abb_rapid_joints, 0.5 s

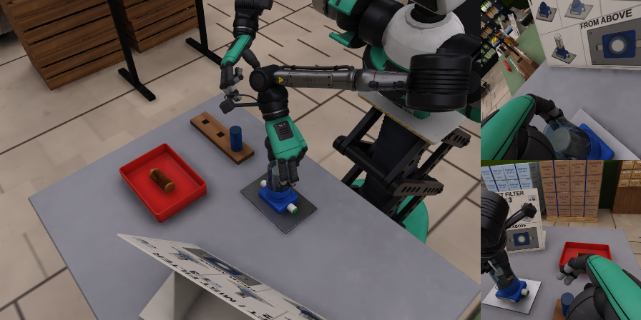R joints 89 91 -66 131 -82 47 -125, 451 -186 194, 0 64 -76, 100 0 0, 65, tips 15 7 124, 24 86 125, 6 87 125, -9 40 66, -21 39 60. L joints 127 2 -117 79 101 -103 144, 519 22 111, 0 0 -100, -22 -98 0, 48, tips 15 -14 125, 23 -77 126, 5 -76 125, -10 -42 56, -22 -42 51. Torso joints 203. Base. Camera 904 468 809, -36 -57 -74, -82 57 -5
T_ROB_R: MoveAbsJ [89.0,90.9,-66.2,131.4,-82.2,47.0,-124.6], vmax, fine, tool0;
T_ROB_R: g_MoveTo 64.6;
T_ROB_R: Set_thumb [15.0,6.8,124.3];
T_ROB_R: Set_index [23.9,86.3,125.1];
T_ROB_R: Set_middle [6.2,86.7,125.1];
T_ROB_R: Set_ring [-9.5,39.8,65.7];
T_ROB_R: Set_little [-20.9,38.7,59.8];
T_ROB_L: MoveAbsJ [126.8,1.7,-116.7,79.0,100.9,-102.7,143.9], vmax, fine, tool0;
T_ROB_L: g_MoveTo 47.8;
T_ROB_L: Set_thumb [15.5,-13.8,124.6];
T_ROB_L: Set_index [23.5,-76.8,125.6];
T_ROB_L: Set_middle [5.4,-76.5,125.5];
T_ROB_L: Set_ring [-10.0,-41.8,56.3];
T_ROB_L: Set_little [-21.7,-41.8,51.0];
Set_torso [203.2];
Set_base [0.0,0.0,0.0];

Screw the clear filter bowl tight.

T_ROB_R: MoveAbsJ [88.7,90.8,-66.5,131.2,-82.5,46.7,-124.7], vmax, fine, tool0;
T_ROB_R: g_MoveTo 64.9;
T_ROB_R: Set_thumb [15.0,6.3,124.3];
T_ROB_R: Set_index [23.8,86.4,125.1];
T_ROB_R: Set_middle [6.3,87.0,125.1];
T_ROB_R: Set_ring [-9.6,40.2,64.9];
T_ROB_R: Set_little [-20.7,38.7,59.7];
T_ROB_L: MoveAbsJ [129.2,7.3,-116.7,90.6,92.0,-93.5,130.6], vmax, fine, tool0;
T_ROB_L: g_MoveTo 33.1;
T_ROB_L: Set_thumb [18.6,-59.5,108.7];
T_ROB_L: Set_index [21.1,-51.9,119.5];
T_ROB_L: Set_middle [5.3,-52.7,117.3];
T_ROB_L: Set_ring [-10.1,-42.0,56.2];
T_ROB_L: Set_little [-21.3,-41.7,50.9];
Set_torso [205.2];
